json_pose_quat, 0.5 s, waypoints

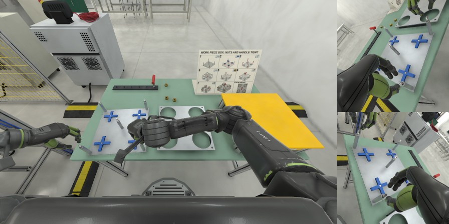R 305 130 137, 1 7 -100, 73 69 6, 20, tips 15 29 124, 24 64 125, 6 65 125, -10 40 66, -21 39 59. L 287 405 137, 2 -4 -100, -80 59 -4, 19, tips 15 -30 124, 24 -64 125, 6 -64 125, -10 -40 66, -21 -40 59. Base. Head 0 52. Camera 96 3 591, 62 0 -79, 0 -100 0
{"right": {"position": [0.305, 0.130, 0.137], "rotation": [0.007, -0.395, -0.918, -0.033], "gripper": 0.020, "thumb": [0.015, 0.029, 0.124], "index": [0.024, 0.064, 0.125], "middle": [0.006, 0.065, 0.125], "ring": [-0.010, 0.040, 0.066], "little": [-0.021, 0.039, 0.059]}, "left": {"position": [0.287, 0.405, 0.137], "rotation": [0.000, -0.450, 0.893, -0.021], "gripper": 0.019, "thumb": [0.015, -0.030, 0.124], "index": [0.024, -0.064, 0.125], "middle": [0.006, -0.064, 0.125], "ring": [-0.010, -0.040, 0.066], "little": [-0.021, -0.040, 0.059]}, "base": [0.000, 0.000, 0.000], "head": [-0.001, 0.902]}

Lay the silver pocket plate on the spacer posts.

{"right": {"position": [0.322, 0.094, 0.138], "rotation": [0.017, -0.436, -0.899, -0.034], "gripper": 0.090, "thumb": [0.015, -0.007, 0.124], "index": [0.024, 0.101, 0.126], "middle": [0.006, 0.101, 0.126], "little": [-0.021, 0.039, 0.060]}, "left": {"position": [0.306, 0.357, 0.137], "rotation": [-0.012, -0.483, 0.875, -0.025], "gripper": 0.090, "thumb": [0.015, 0.008, 0.124], "index": [0.024, -0.102, 0.125], "middle": [0.006, -0.100, 0.126], "ring": [-0.010, -0.041, 0.065], "little": [-0.021, -0.039, 0.059]}}
